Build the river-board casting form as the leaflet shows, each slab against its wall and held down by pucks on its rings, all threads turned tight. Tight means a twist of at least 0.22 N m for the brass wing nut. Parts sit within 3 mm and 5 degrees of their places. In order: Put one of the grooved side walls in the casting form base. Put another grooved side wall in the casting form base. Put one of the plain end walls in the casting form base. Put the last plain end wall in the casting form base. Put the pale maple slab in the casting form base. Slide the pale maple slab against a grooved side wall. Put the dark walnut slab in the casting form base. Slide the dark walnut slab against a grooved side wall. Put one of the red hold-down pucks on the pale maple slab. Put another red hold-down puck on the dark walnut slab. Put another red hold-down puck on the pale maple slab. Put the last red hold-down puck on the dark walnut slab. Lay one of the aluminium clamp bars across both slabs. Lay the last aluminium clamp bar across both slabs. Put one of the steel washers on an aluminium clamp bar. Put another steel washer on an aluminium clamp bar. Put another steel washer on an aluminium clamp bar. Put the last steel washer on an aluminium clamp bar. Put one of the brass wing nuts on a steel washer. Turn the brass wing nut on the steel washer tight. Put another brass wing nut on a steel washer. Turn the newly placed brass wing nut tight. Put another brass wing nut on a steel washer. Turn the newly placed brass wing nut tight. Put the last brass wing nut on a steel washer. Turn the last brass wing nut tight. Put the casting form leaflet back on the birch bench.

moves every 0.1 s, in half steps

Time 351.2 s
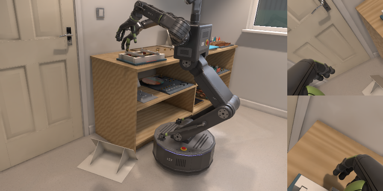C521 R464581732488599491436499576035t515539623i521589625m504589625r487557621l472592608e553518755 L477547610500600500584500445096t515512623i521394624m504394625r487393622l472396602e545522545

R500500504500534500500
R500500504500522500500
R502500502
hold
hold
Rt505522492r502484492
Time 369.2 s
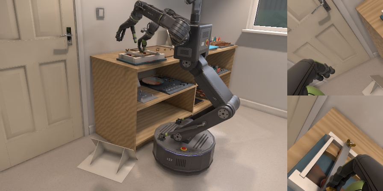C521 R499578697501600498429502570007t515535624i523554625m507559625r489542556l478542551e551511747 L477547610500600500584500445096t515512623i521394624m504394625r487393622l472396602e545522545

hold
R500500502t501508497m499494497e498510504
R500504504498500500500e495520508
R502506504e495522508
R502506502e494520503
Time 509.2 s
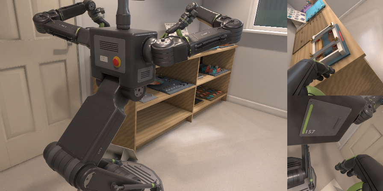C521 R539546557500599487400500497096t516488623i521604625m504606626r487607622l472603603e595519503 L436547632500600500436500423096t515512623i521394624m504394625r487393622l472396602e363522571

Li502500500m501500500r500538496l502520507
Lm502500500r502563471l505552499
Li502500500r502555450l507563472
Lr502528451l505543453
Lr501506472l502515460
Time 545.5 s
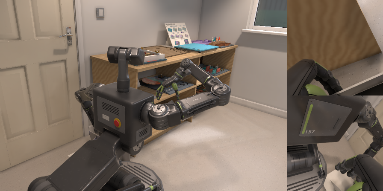C521 R540621557500599487400500497096t516488623i521604625m504606626r487607622l472603603e595593503 L437760645502600504460504408000t514456623i522444625m506441624r490457556l478458551e397645613

Le480512480
Le482512480
Le480514478
L499500494e480512478
Le482514478
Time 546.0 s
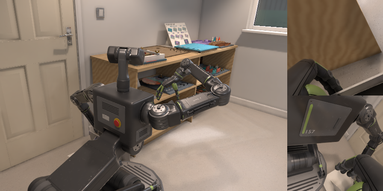C521 R539621557500599487400500497096t516488623i521604625m504606626r487607622l472603603e595593503 L437760645502600504460504408000t514456623i522444625m506441624r490457556l478458551e391648608

Le484514478
Lt516462474e486514478
Le486514478
Le486516476
L499500494e487516474
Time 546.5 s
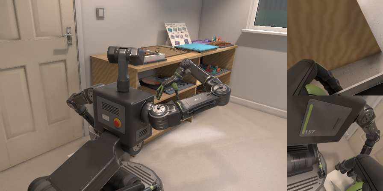C521 R540621557500599487400500497096t516488623i521604625m504606626r487607622l472603603e595593503 L437760645502600504460504409000t514456623i522444625m506441624r490457556l478458551e387651601

Le489516475
L499502494498498502500e491518473
Le491520473
Le491520473
L499500494e493520471
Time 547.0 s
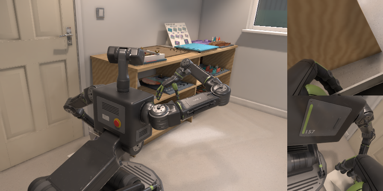C521 R539621557500599487400500497096t516488623i521604625m504606626r487607622l472603603e595593503 L437760644501600504460504409000t514456623i522444625m506441624r490457556l478458551e384656594

Le495520471
Le495520471
Li499513495e497522472
Le499522470
L498500496e501522470
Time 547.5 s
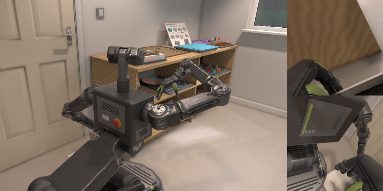C521 R539621557500599487400500497096t516488623i521604625m504606626r487607622l472603603e595593503 L437760644502600504460504409000t514456623i523444625m506441624r490457556l478458551e383661585

Le501522470
Le503522470
L499502494498496502500e505522470
Le507522469
L496500498e507522471
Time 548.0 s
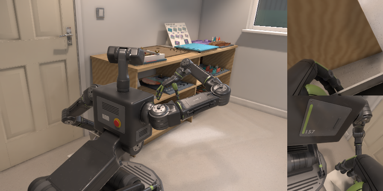C521 R539621557500599487400500497096t516488623i521604625m504606626r487607622l472603603e595593503 L437760644502600504460504408000t515456623i524444625m506441624r490457556l478458551e384667576

L487498509
L473496523
L468490537
L467490541
L467488541i496515494m500518489
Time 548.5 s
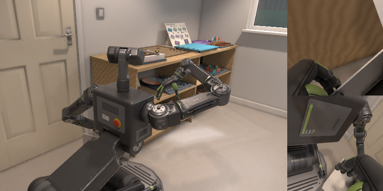C521 R539621557500599487400500497096t516488623i521604625m504606626r487607622l472603603e595593503 L432760650501600503460503408000t520456623i525442626m505445622r490457556l478458551e383665581

L466490535t507463475i496517493m500514492
L469490527498504502500t501465477i496521491m500509495
L468490519498506502500t493470480i496524489m500502500
L464488512500508502500t491473482i496525489m500502500
L462492500498512502500t489473482i493523490m500500501
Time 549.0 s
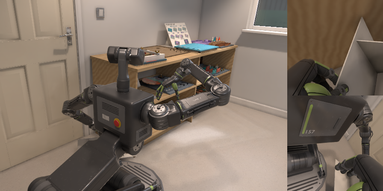C521 R539621557500599487400500497096t516488623i521604625m504606626r487607622l472603603e595593503 L421758658500600503457503410000t534449619i529439626m505458616r490457556l478458551e382657589

L461494490496516500500t487472482i492522491m500502499
L462494484496518502500t490474483i498523490m500507495
L464494476496518502500t488474483m500501500
L462492478496518502500i494520492
L460494478496518502500t484473483i493518493m500500501
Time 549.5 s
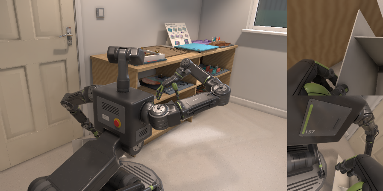C521 R539621557500599487400500497096t516488623i521604625m504606626r487607622l472603603e595593503 L411757653499600500443500418000t534449620i527440626m505458617r490457556l478458551e380647596

L462494478496518502500t483473483i494520492m500503497
L462494476496518502500t484474483i497524490m500504496
L464494476496518502500i497525489m500499500
L462494476496518502500t483476484m500500501
L463496474496518502500t483477484i498526488m500500501
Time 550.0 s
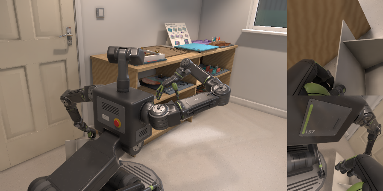C521 R539621557500599487400500497096t516488623i521604625m504606626r487607622l472603603e595593503 L400757648497600499430497429000t529446619i520439626m505459616r490457556l478458551e379642598

L461496468496518502500t493473482i499527488m500500501
L461494466498516502500
L462494460496516504500
L462494458496514502500i496526488m500502498
L463496454498514502500
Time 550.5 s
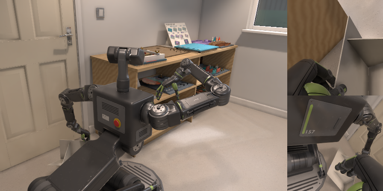C521 R539621557500599487400500497096t516488623i521604625m504606626r487607622l472603603e595593503 L390757639495600498420494440000t531446619i523439626m505459617r490457556l478458551e377640596

L463496452498514502500
L463494448496514502500m500500501
L462496446496514502500
L462496444496514502500
L464496442496514502500
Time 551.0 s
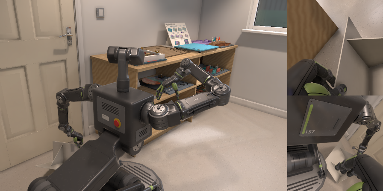C521 R539621557500599487400500497096t516488623i521604625m504606626r487607622l472603603e595593503 L378757624493600497412493452000t531446619i523439626m505459617r490457556l478458551e374638593

L464496446496514504500
L464496446496512504500
L463496448498512502500
L467494452498512502500
L476494463496510502500
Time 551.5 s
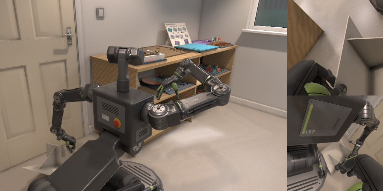C521 R539621557500599487400500497096t516488623i521604625m504606626r487607622l472603603e595593503 L368757609491600497407491463000t532446619i523439626m505459617r490457556l478458551e372638589

L484496476496506502500
L491496487
hold
hold
hold
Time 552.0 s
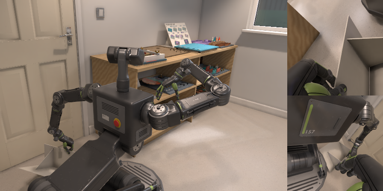C521 R539621557500599487400500497096t516488623i521604625m504606626r487607622l472603603e595593503 L366757606491599496406490466000t532446619i523439626m505459617r490457556l478458551e371638588

hold
hold
L502496500500500502500
hold
L502496500
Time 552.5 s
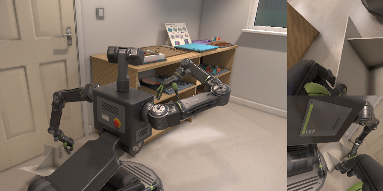C521 R539621557500599487400500497096t516488623i521604625m504606626r487607622l472603603e595593503 L366757606490599497407490466000t532446619i523439626m505459617r490457556l478458551e371638588

hold
hold
hold
hold
hold
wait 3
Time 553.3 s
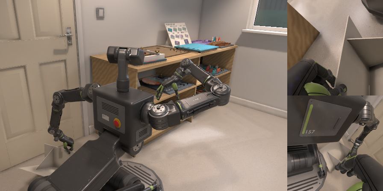C521 R539621557500599487400500497096t516488623i521604625m504606626r487607622l472603603e595593503 L366757606490599497407490466000t532446619i523439626m505459617r490457556l478458551e371638588

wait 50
Lt490474482i496527487m500500499
hold
hold
hold
hold
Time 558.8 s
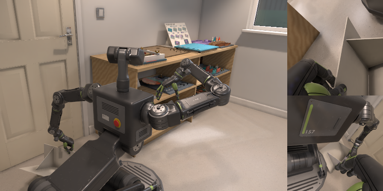C521 R539621557500599487400500497096t516488623i521604625m504606626r487607622l472603603e595593503 L366757606490599497407490466000t531446619i522440626m505459616r490457556l478458551e371638588

hold
hold
hold
L499496494496506502500
L495498489494512501500
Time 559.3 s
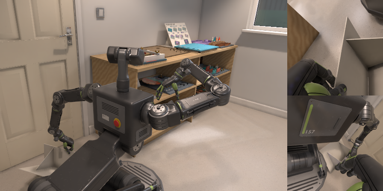C521 R539621557500599487400500497096t516488623i521604625m504606626r487607622l472603603e595593503 L366757606490599496406489468000t531446619i522440626m505459616r490457556l478458551e371638589

L491498487494514501500
L490498485494516501500
L490498485494518501500
L492498485492518501500
L492498485492518501500
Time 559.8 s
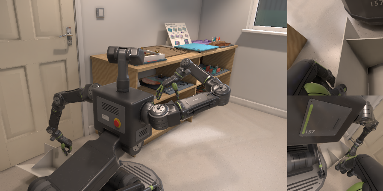C521 R539621557500599487400500497096t516488623i521604625m504606626r487607622l472603603e595593503 L363758602489599493402488483000t531446619i522440626m505459616r490457556l478458551e372641588

L490496485492518501500
L492496485494516501500
L492498485494516503500
L492500485492518503500
L491498487492518501500
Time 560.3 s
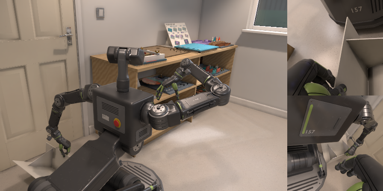C521 R539621557500599487400500497096t516488623i521604625m504606626r487607622l472603603e595593503 L360758598486599490401486501000t531446619i522440626m505459616r490457556l478458551e373643588

L490496485494516501500
L490498485494516501500
L492498485494518503500
L494498485494518503500
L496498483494518503500
